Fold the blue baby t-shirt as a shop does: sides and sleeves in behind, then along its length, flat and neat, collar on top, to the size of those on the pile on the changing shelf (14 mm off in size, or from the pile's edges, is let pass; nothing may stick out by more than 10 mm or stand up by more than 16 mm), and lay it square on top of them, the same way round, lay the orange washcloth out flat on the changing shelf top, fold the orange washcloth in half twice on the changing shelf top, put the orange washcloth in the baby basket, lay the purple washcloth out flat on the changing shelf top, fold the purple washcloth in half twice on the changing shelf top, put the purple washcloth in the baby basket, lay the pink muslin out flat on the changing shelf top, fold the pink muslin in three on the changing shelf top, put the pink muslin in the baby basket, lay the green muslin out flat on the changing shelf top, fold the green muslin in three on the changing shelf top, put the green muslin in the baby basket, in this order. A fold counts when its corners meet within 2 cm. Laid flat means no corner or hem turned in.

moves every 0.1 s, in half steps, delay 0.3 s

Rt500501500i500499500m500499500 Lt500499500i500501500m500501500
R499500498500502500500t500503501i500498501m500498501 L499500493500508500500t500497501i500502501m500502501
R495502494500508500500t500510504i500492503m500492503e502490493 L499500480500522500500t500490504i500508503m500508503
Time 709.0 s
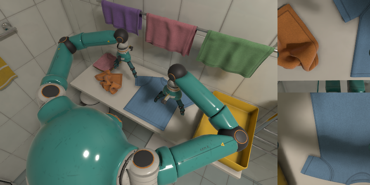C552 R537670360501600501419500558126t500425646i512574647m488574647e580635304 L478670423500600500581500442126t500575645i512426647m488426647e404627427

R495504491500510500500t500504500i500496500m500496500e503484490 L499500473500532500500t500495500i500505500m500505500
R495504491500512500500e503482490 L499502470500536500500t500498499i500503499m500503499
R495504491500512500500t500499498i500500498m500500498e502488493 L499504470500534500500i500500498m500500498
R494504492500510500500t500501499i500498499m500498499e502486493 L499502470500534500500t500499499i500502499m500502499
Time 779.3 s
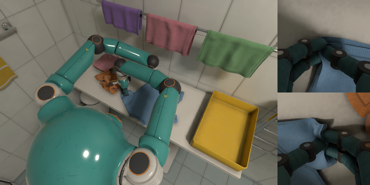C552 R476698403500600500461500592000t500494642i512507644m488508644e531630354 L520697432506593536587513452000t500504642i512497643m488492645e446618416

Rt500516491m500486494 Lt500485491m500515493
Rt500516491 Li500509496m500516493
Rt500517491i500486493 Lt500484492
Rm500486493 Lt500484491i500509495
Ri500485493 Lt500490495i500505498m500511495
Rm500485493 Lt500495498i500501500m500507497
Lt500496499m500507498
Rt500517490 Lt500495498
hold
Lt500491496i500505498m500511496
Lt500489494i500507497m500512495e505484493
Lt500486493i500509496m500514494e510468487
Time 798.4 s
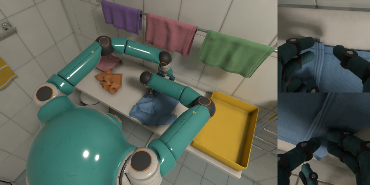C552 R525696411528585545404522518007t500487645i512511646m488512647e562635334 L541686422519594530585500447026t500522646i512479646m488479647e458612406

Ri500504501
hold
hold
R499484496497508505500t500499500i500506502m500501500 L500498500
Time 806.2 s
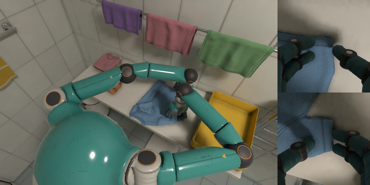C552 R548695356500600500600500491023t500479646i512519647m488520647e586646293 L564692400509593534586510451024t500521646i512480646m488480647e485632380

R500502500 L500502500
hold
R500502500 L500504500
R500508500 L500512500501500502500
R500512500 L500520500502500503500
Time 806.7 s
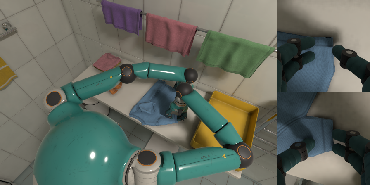C552 R548695356500600500600500491023t500479646i512519647m488520647e586646293 L564693400508594534586510451024t500521646i512480646m488480647e485632379

R499514498 L500520500502500503500
R500512500 L500516500
R500510500 L500510500
R500508500 L500506500
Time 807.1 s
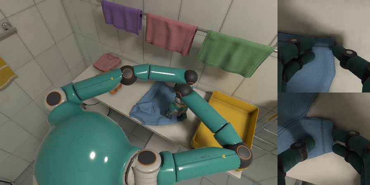C552 R548696356500600500600500491023t500479646i512519647m488520647e586647293 L564695400507593535586512451024t500521646i512480646m488480647e485634379

R500508500 L500504500
hold
hold
hold
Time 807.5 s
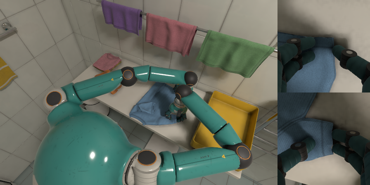C552 R548698356500600500600501492023t500480645i512519647m488520647e586648293 L564697400507593536586512451024t500521645i512480646m488480647e486635378

Ri500499500m500499500 Lt500499500m500501500
Rt500501501 Lt500498500i500501500m500502500
Rt500500501i500498500m500498500 Lt500494498i500504499m500505499
Rt500502500i500497499m500497499 Lt500491497i500507498m500507498
Rt500506498i500494498m500494498 Lt500493498
Rt500510496i500491497m500492497 Lt500497499i500503499m500503499
Rt500509497m500493498 Lt500499500i500501500m500502500
Lt500501501i500500501m500501500
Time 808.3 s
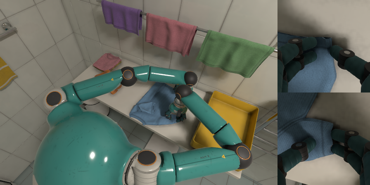C552 R548698356499600500600501492019t500481645i512517647m488517646e586648293 L564697400507593536586512451012t500514643i512485645m488485646e486635378

Rt500501500i500498500m500498500 Li500499501
Rt500502500i500497500m500498500 Lt500499500i500502500m500502500
Ri500498500 Lt500497500
Rt500504499i500497499m500497499 Lt500496499i500503499m500503499
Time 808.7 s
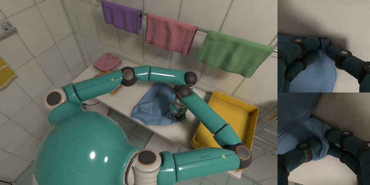C552 R548698356500600500600500491004t500489642i512510645m488510644e586648293 L564697400507593536586513451010t500513644i512486645m488487645e486635378

Rt500505499i500496499m500496499 Li500503499m500503499
Lt500497499i500503500m500504499
Rt500504499
Rt500504499i500496499m500497499 Lt500498500i500502500
Lt500497500i500502500m500503500
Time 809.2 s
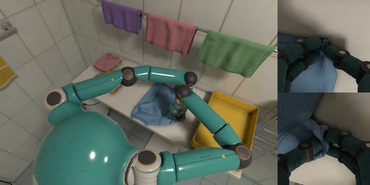C552 R548698356500600500600500491000t500491643i512507645m488508644e586648293 L564697400507593536586513451001t500509643i512490645m488491645e486635378

L501502502t500497499i500503499
Rt500505499m500496500 Lt500497499m500503499
Rm500496499 L500502500t500497499i500503499m500504499
Rt500505498i500495498
Rt500506498m500496499 Lt500497499
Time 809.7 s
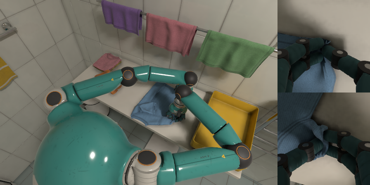C552 R548698356500600500600500491000t500491643i512507645m488507645e586648293 L564697400507593536586512451000t500506643i512493644m488492645e486636378

Lt500496499i500502500m500504499
hold
Rm500495498 Lt500496498i500503499m500505498
Ri500494498 Lt500495498m500506498
Li500503499
hold
Lt500495498
R502502499 Li500502500m500507498
R500494500 L500496500t500494498
R498486501 L500490500i500502499
R497480502 L500488503i500503499
